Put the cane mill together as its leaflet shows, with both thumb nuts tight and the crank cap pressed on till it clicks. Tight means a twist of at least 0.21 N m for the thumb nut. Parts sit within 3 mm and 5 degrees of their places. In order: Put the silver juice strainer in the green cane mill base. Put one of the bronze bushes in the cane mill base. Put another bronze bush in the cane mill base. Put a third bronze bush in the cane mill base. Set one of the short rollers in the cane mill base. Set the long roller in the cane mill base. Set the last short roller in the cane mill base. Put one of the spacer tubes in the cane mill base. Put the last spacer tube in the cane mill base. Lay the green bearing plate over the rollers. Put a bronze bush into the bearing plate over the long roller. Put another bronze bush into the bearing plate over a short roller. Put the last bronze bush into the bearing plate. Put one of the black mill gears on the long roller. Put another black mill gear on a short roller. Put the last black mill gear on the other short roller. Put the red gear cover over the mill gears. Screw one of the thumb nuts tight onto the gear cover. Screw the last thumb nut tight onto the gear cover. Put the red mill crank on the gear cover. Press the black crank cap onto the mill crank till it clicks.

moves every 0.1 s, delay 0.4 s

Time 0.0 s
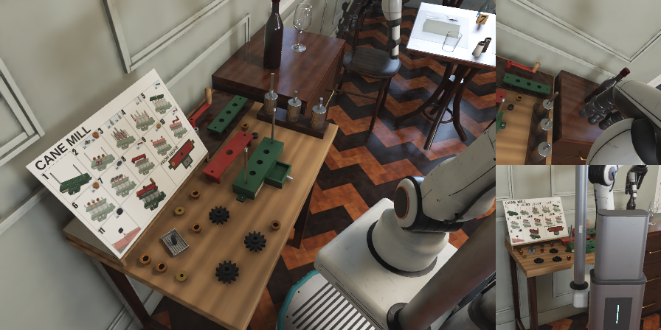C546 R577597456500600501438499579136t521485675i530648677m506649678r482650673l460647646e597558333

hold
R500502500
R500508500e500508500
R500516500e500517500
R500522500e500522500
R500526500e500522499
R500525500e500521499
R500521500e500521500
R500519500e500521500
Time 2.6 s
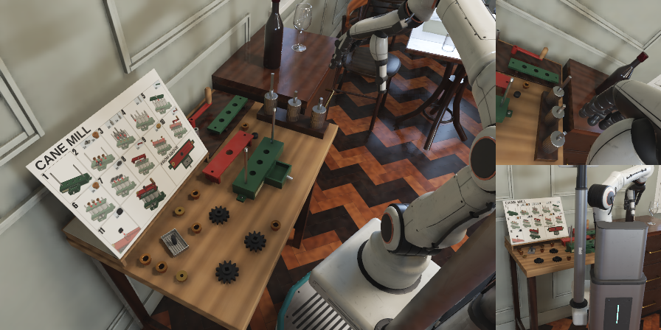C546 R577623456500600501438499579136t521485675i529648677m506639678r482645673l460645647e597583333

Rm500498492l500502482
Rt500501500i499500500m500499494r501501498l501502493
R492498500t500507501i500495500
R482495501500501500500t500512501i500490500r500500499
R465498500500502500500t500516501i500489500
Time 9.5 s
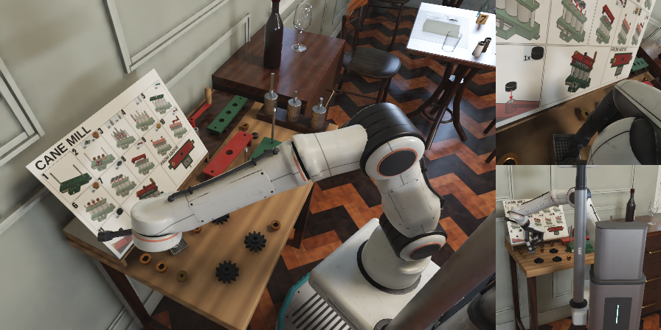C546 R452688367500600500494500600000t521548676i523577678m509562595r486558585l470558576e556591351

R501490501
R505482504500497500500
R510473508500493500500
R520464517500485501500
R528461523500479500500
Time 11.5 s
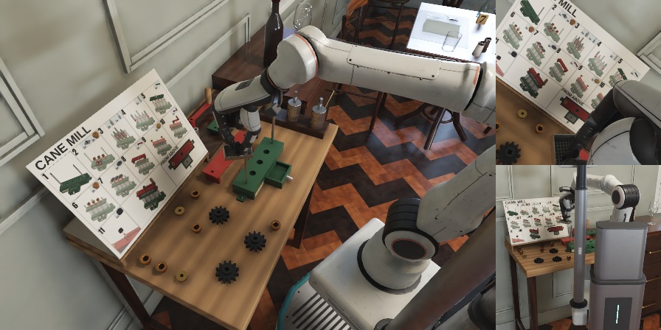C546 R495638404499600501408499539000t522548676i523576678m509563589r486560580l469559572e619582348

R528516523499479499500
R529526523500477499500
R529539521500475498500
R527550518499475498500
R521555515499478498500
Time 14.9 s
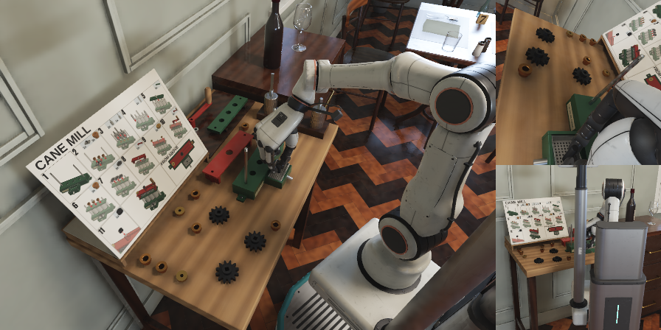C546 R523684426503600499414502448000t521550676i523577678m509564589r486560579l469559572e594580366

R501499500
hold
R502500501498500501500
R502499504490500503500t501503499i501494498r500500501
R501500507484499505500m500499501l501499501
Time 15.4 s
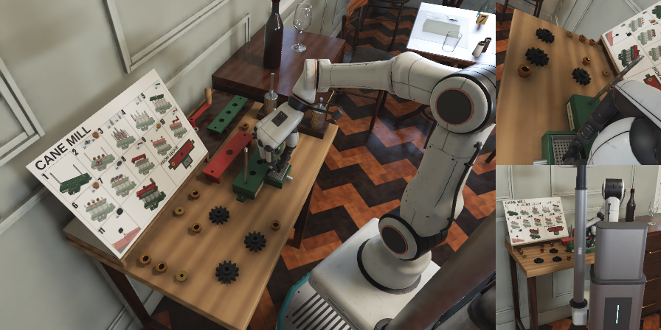C546 R523684426503600499414502448000t521550676i523577678m509564589r486561579l469559572e594580366

R501502506488500504500t501504499i501492498
R501504502495500501500t500505499
R501504499t501505499i501494498m500500499
R501504499r500501499l500501499
Rl500501500
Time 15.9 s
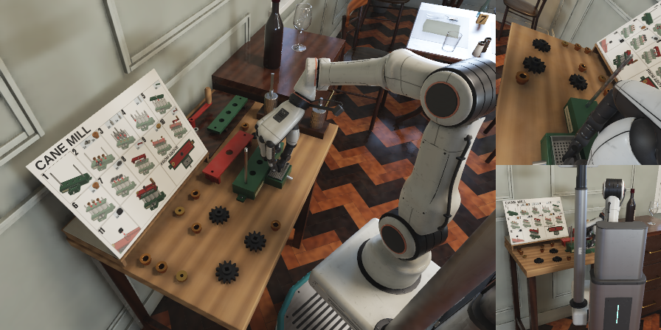C546 R523683427499599487415492448000t521550676i523576678m509564590r486560580l469559573e591581373

Ri501493498
R501500499
hold
Rt502504499i501495498
Rt500501500i500499500
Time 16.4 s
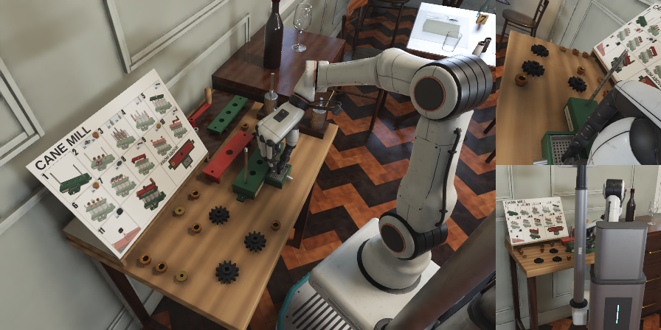C546 R523685427498598482415489448000t521550676i523575678m509564590r486561580l469559573e589582377

Rt500499500i500501500
Ri500501500
Rt501498500i500502500
Rt501497500i500503500
R501498500t501494500i499508500m500499502r500499502l500499502
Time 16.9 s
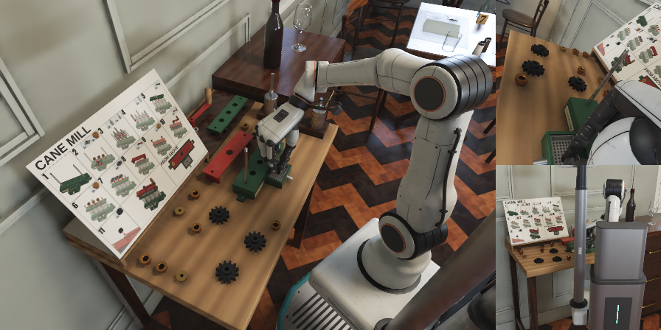C546 R523685427498598482415489448000t521550676i523575678m509564589r486561580l469560573e589582377

R501492500t500492500i498516499m500500503r500498506
R500485500t500495500i498514499m500499510r500498504l501498504
R500482500t500499500i499507500m500499506r500498509l501497508
R501483500m500496507
R501490500i500498501m500498506r500499507l500500504
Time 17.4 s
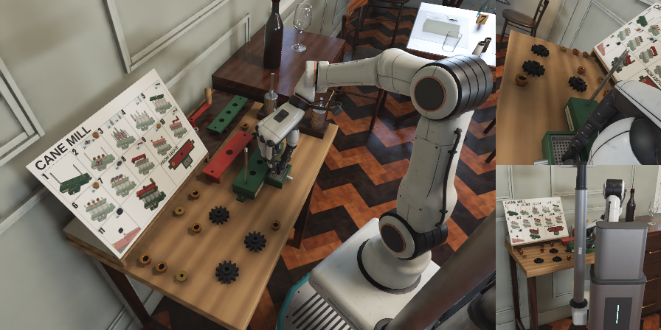C546 R523685427498598482415489448004t521546676i523579678m509563590r486561580l469559573e590582376

Rl501500503
Rr500499502
Rm499501502r500500501
Rm499501502
Rt500495502i500508502m499501507l500500501
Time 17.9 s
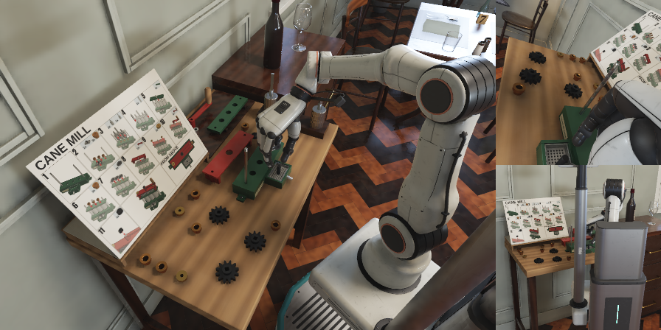C546 R523678427498598483415489448012t521542676i522592678m509559600r486558591l469556582e591581374

Rt500477504i501523503m498508533
Rt500460502i505542501m497539562
Rt501455498i510545497m499572563
Rt501466496i509532496m502572539
Rt500479496i507517496m502552511
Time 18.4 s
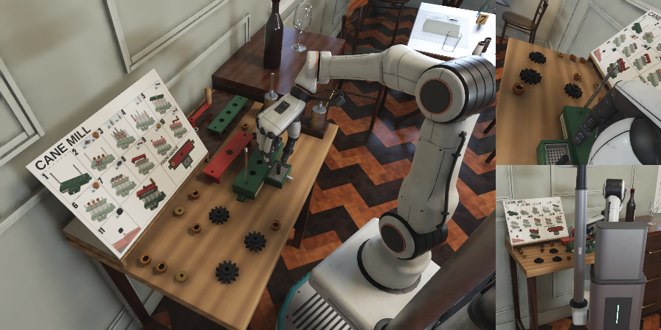C546 R523678427498598482415489448018t521539677i522596680m509560608r486557593l470556584e591581374

Rm502524501
hold
Ri500501500
R501497499t500503501i500493502m500497500
R502490497t500508502i500486502m500491500
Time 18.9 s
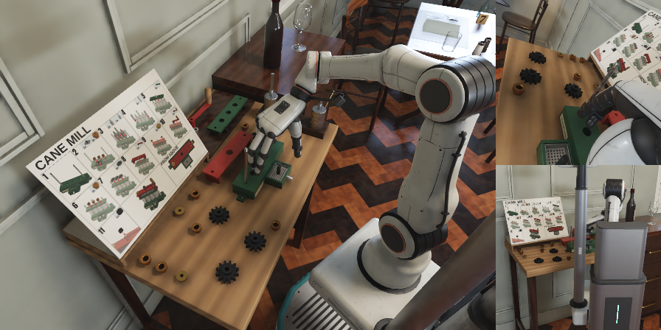C546 R523678427498598482415489448136t521486676i533647677m509643678r486557593l470556585e591581374

R504481494500499500500t500511502i500485501m500489500
R507473486501497500500t500511501i500490500m500489500
R509469478501496500500t500510500i500491500m500489500
R505470472501496500500t500508500i500490500m500488500
R499475470501497500500t500509500i500490500m500488500
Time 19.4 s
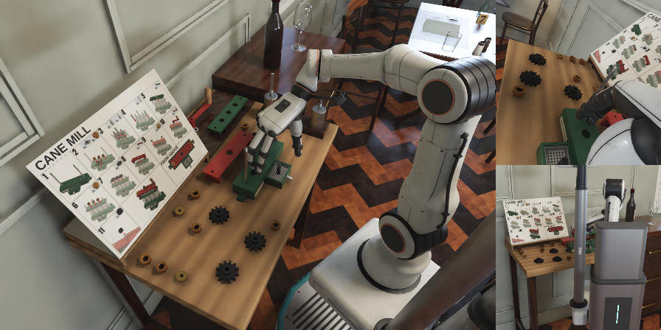C546 R523676426498598482415489448134t521487676i534641679m509645678r486557593l470556585e591581373

R489478469501498499500t500509500i500491500m500488500
R479480468501498500500t500508500i500490500m500488500
R468484465502499500500t500508500i500490500m500488500
R460489462t500508500i500489500m500488500
R455496461501500501500t500508500i500488500m500488500
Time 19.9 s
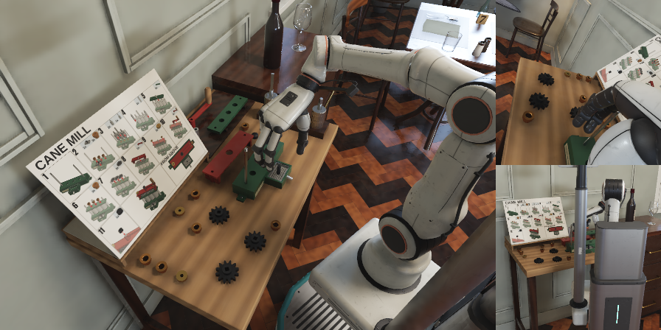C546 R526662415498599485418490443100t521503677i533623678m509626678r486557593l470556585e598579359

R454502461502499502500t500509500i500487500m500487500
R454508461502499503500t500509499i500493499m500494499
R455512461501500503500t500510499i500494499m500494499
R454515461501500503500t500511500m500497500
R454516462502499503500t500511500i500498500
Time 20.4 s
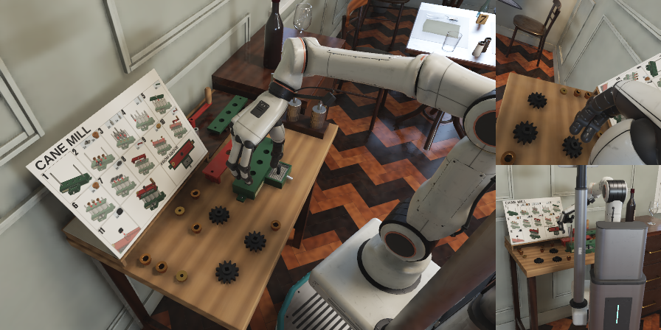C546 R505655394501599490419495441066t521517677i534605679m509605678r486557593l470556585e602580354

R454517463502499503500t501506499i500497499m500497499r500500499l501500499
R455517463t500501500i500500501m501500500r499500500l501500500
R455517463501500504500t500503499i500499500m500499499
R455517464502499504500t501512498i499496499m500495499r500500497l500500498
R457517465502499503500t500500501i500501500m500501500r500500501l500499500
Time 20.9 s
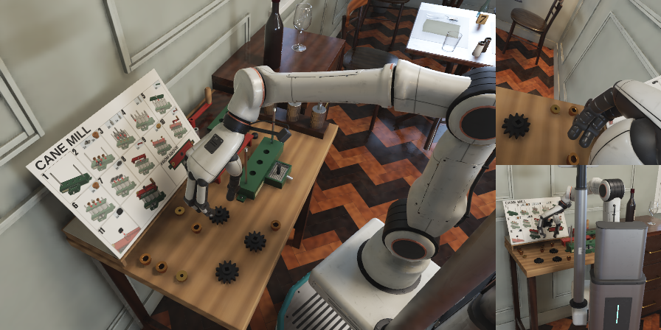C546 R480663374501600494421497439042t521533677i533597678m509597678r486557593l470556585e595579360

R460519468t500505500i500498500m500498500r500500499l500500499
R470520476501500503500t499495501i501503501m500504501r500500502l500500501
R480520484
R490519491500500503500
R496517497
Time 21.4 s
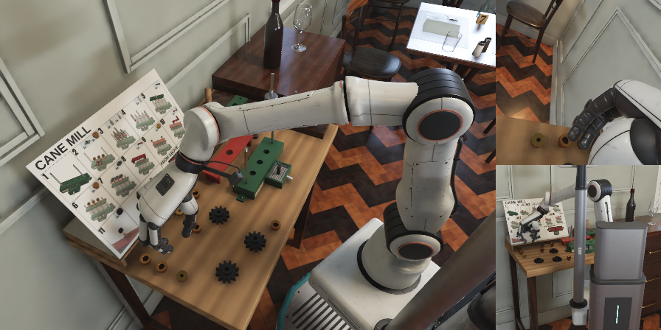C546 R455672354500600498422499438034t522539676i533595677m509595677r486557593l470555584e577582363

R500510499
hold
hold
hold
R500507501
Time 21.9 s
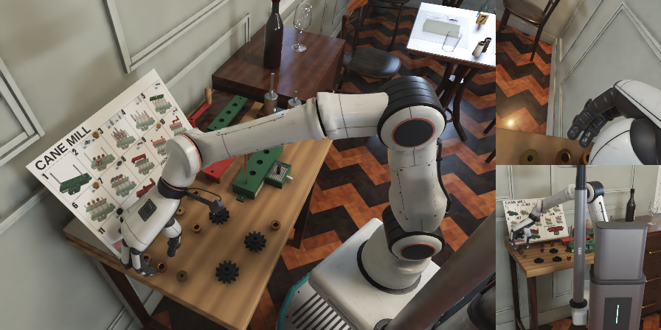C546 R447682348499600499422498438039t521536676i534597678m509597678r486557594l469556584e567585362

R500515501
R501518500
R501515500
R501508500
hold
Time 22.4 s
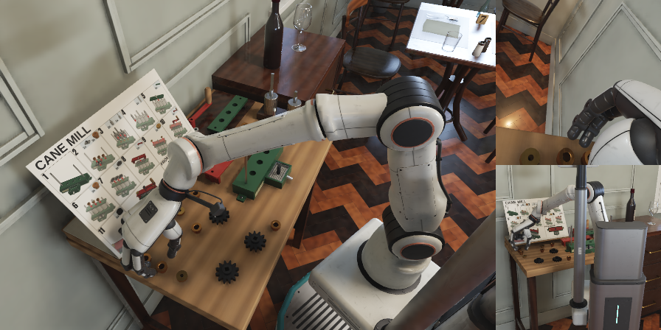C546 R446685348498600499422498438039t521536676i534597678m509597678r486557594l469556584e567585362

hold
hold
hold
hold
Rt500505500i500495500m500495500
R502498500t500511500i500489500m500490500
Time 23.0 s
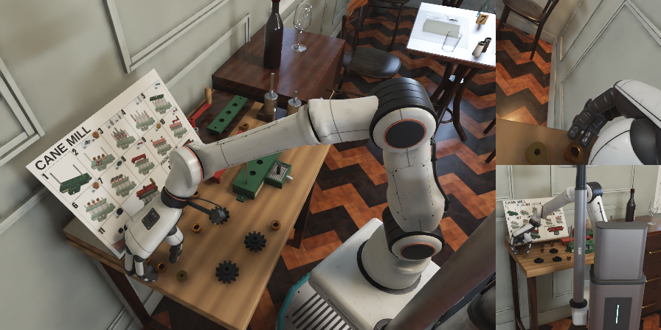C546 R446690348498600499422497438039t521536676i534597678m509597678r486557594l469556584e564586363

Rt500504500i500498500m500499500
Rt501512497i499495498m500495498r500500497l501500498
Rt500501500i500497500m500497500r500500501l501500500
Rt500501501i500496501m500496501r500500501
Rt500497501i500502501m500502501
Rt501511496i499498498m500498498r500501497l500500498
Rt502521493i498492496m499492496r500500496l501500496
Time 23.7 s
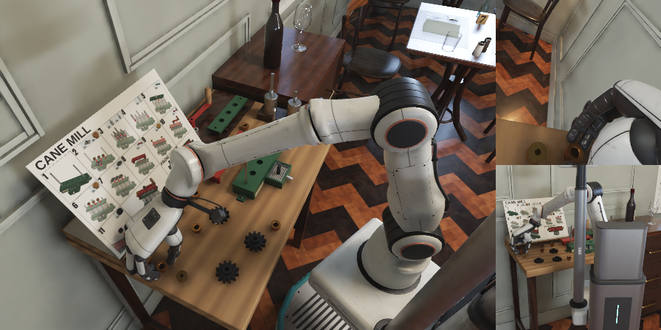C546 R447690348498600499422497438022t522547675i534590677m509591677r486557592l470556583e565586363

Rt503528491i498485496m499485495r500500496
Ri498484496m499485495r500500496l501501496
R501498500r500500496l501501496
Rr500500496
R501497500t502523493i498488496m500489496r500501496l500501497
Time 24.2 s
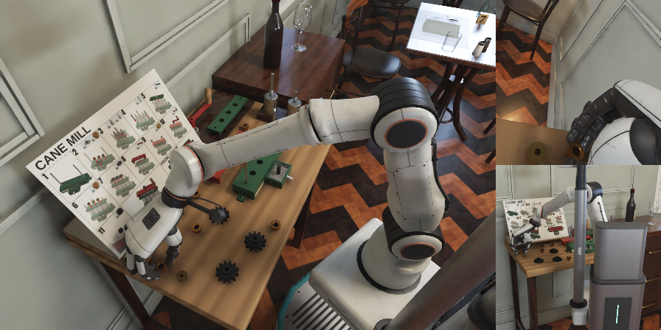C546 R447690348498600499422498438018t522549675i533589677m508589677r486557591l470556581e565586363

R501496500t502520493i498489496m500490496r500501496l500501497
R501494500t502518494i498490497m500491497r499501496l500501497
R501492500t501516495i498492497m500492497r499501496l500501497
R502490502t501514495m500493497
R505488510t501513496i499493498r500502498l500501498
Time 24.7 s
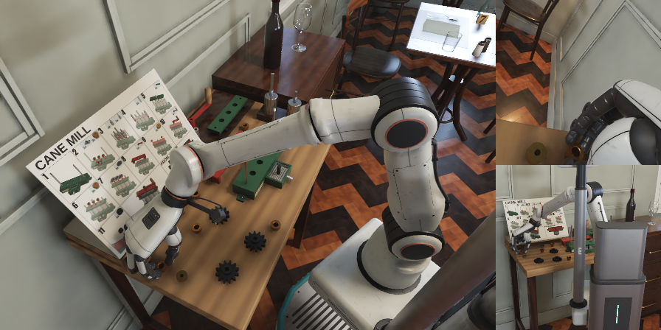C546 R447689348498600499422497438017t522549676i534587678m508587677r486558585l470557576e565586362

R510486520500502501500l500501499
R517486536500503501500t501516495i499492498r500502499
R523488549500504500500r499502499
R526489557499505499500
R527489558500505499500
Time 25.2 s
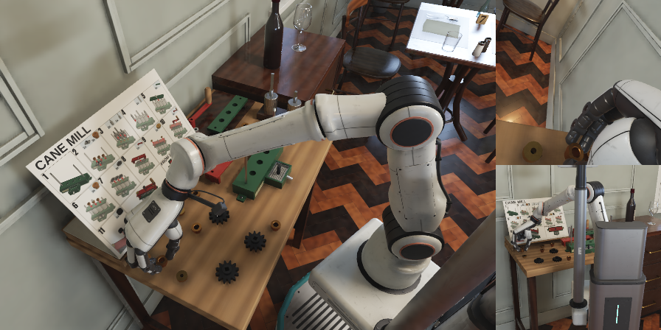C546 R448685351497600499422497438018t521548676i534587678m509587677r486559580l469559572e567585363

R527490559500505499500
R527490559500505499500
R528490559501506499500
R529490559501506499500
R533492556501506498500
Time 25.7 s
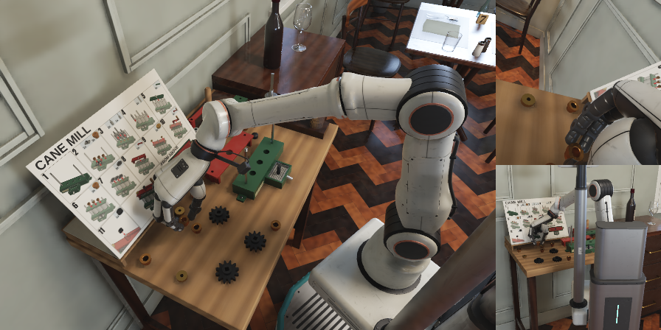C546 R460678378496600498417495445018t521548676i534587678m509587677r485561579l469559572e577582366

R537493554501507498500t502515496
R544495547501508499500
R550497542500510499500
R553499536500511499500
R553501532501510498500
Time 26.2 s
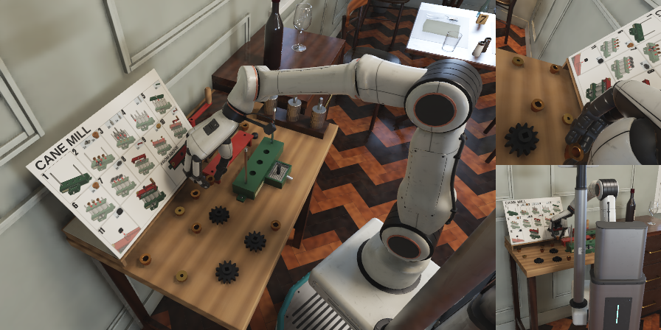C546 R476674409495600498411495455018t521548676i534587678m509587677r485561579l469559572e583581369

R546503524501508498500t501513496i498493498m500494498
R535506517500507498500
R522510510
R510512505501501498500i499493498
R503509502
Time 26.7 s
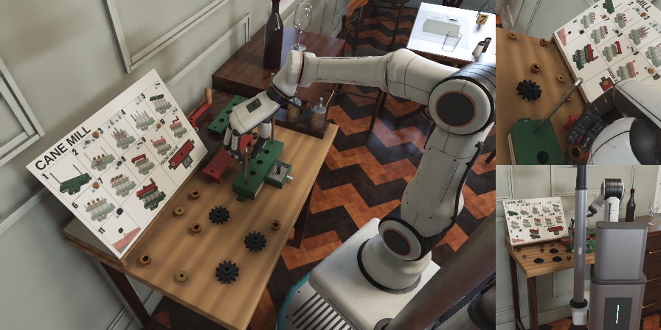C546 R503673429494600499404494471018t521548676i534587678m509587677r485561579l469559572e593580365

hold
hold
hold
R501503498502500500500t501512497
R501506497503500500500i499494498
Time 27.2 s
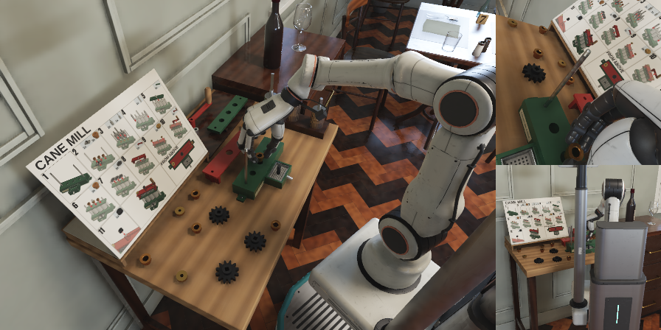C546 R511678433496600499403496476018t521548676i534587678m509588678r485561579l469559572e595580364

R501506498
R501505500
R501503500
R501501500
Rt501511497m500495498
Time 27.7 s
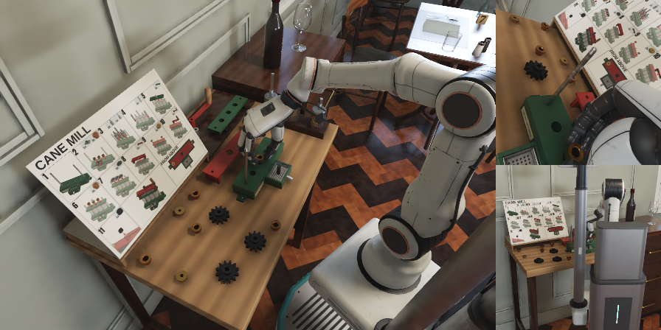C546 R511680432496600502403497476018t521548676i534587678m509588678r485561579l469559572e595580363

hold
Rt501508498i499496499m500496499
Rt500503499i500499499m500498499
Rt500499500i500501500m500501500
Rt500498500i500501500
Rt500498500i500502500m500502500
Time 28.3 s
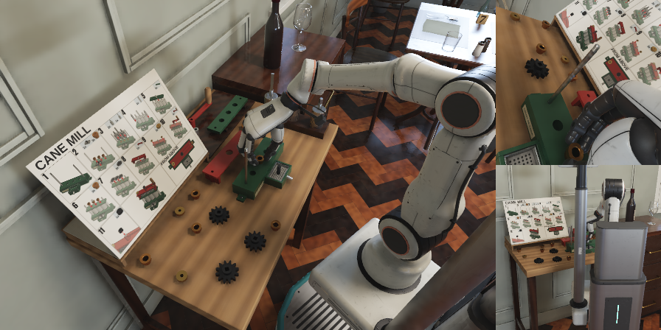C546 R511681433496600502403497476018t521548676i534587678m509588678r485561579l469559572e595580364

Rt500497500i500502500m500502500
R501499500t500492501i500506500m500506500r500499502l500499502
R501489499t500487501i500508500m500508500
R500475498500502500500t500487501i500506500m500505500r500497508l501497507
R496458493500508500500t500495500r500498506l501498504
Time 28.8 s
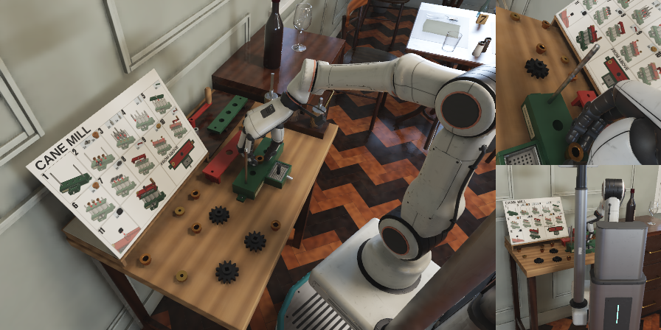C546 R511681433496600502403497476021t521547676i534589678m509590678r485561579l469559572e595580364

R492448486500515500500r501496506l501498508
R489448481500519500500t500502500r501498505
R488455479500521500500r500498504l501499506
R486462478500522500500r500500503
R485469477500521500500r500501502
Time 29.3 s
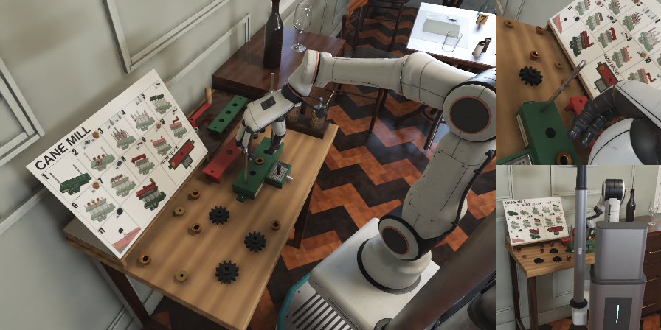C546 R510671431496600502402497481042t521534677i534597678m509597678r486558586l469557578e598579359

R485474477500519501500r500501502
R484479478500519501500
R482485478500519501500r499501501
R481490478499518501500
R480496477499518501500
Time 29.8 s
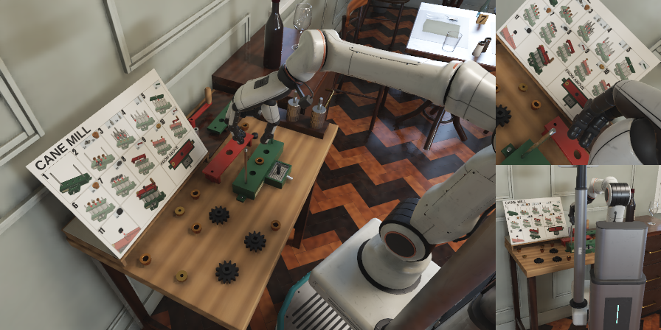C546 R503648420498600503402498520040t521535677i534597678m509597678r486556592l470555584e612581345

R478501477500518500500
R476505476500518500500
R474508475500519501500
R471513472500521501500
R469517470500522500500
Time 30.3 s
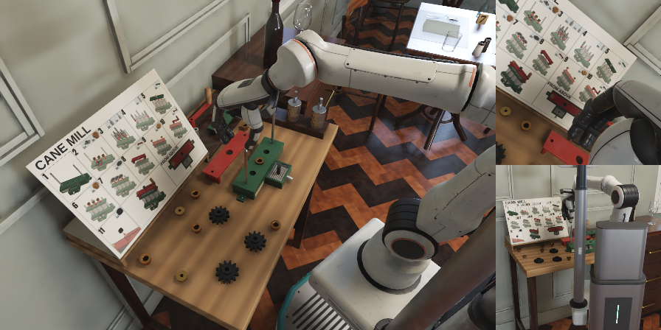C546 R493641408498600503415497553040t521535677i534597678m509597678r486557593l470555585e618582349

R466521468499524500500
R463524467499526500500
R463526466499526500500
R464526466499525500500
R466524467499525500500
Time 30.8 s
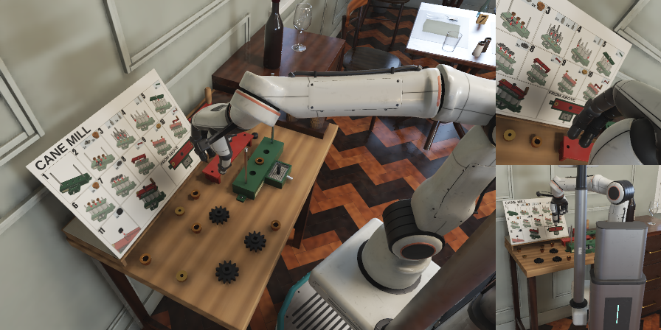C546 R478646394498600504442496581040t521535677i534597678m509597678r486557593l470555585e605580358

R468523469499524500500
R469522470499522500500
R471521472499521500500
R473521474499520500500
R474521475498519500500
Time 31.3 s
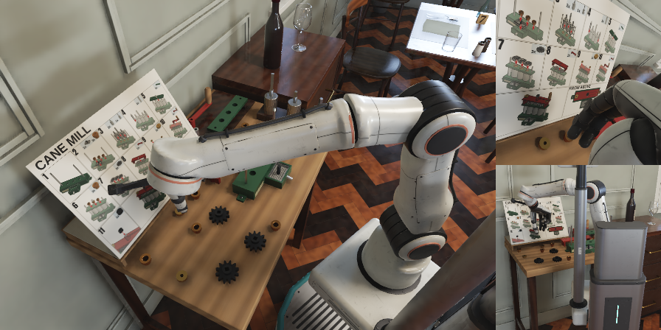C546 R458659375499600504487496599040t521535677i534597678m509597678r486557593l470555585e570584355

R476523477498517500500
R479525480499515501500
R485525485499511501500
R493523492498506500500
R498514499
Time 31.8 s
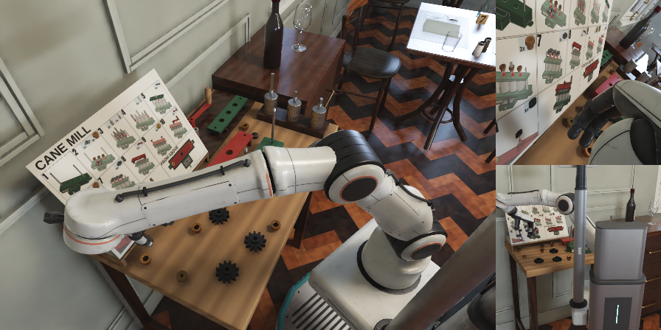C546 R442670360500600504527496596040t521535677i534597678m509597678r486557593l470555585e539603345

R500505501
hold
hold
hold
hold
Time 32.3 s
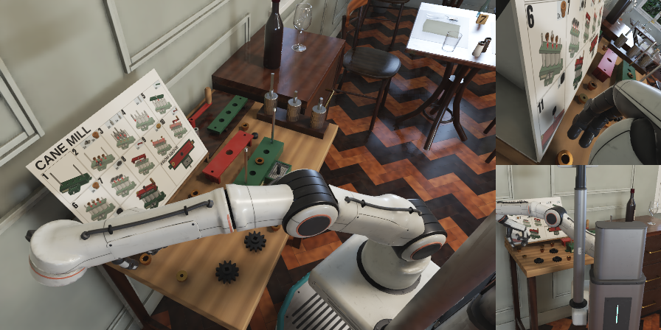C546 R435682353500600503543497590040t521535677i534597678m509597678r486557593l470555585e526619342

R502499501
hold
hold
R502500501
R502507500
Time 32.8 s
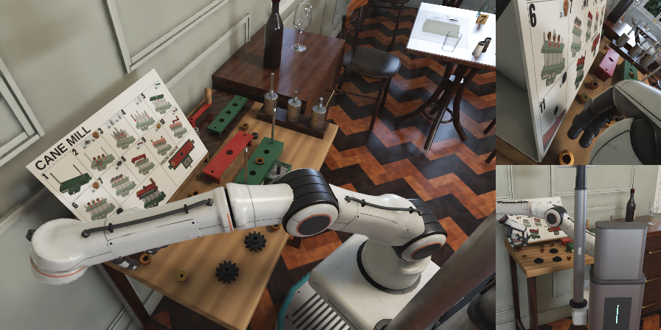C546 R434682353500600502543498590040t521535677i534597678m509597678r486557593l470555585e526619342

R501514500
R501517500
R501514501
R502507500
hold
R501499500
